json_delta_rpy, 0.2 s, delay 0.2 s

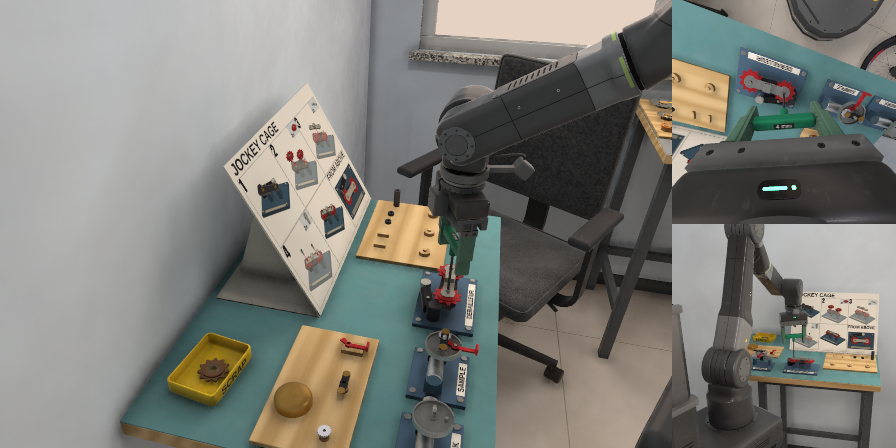R 499 90 134, -1 -1 -100, -77 64 0, 75. Base. Camera 152 750 635, 57 -63 -53, -74 -68 1

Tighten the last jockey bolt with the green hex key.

{"arm": {"position": {"x": 0.3, "y": 0.6, "z": 0.0}, "rotation": {"roll": -0.2, "pitch": 0.0, "yaw": -23.1}, "grip": 0.59}}
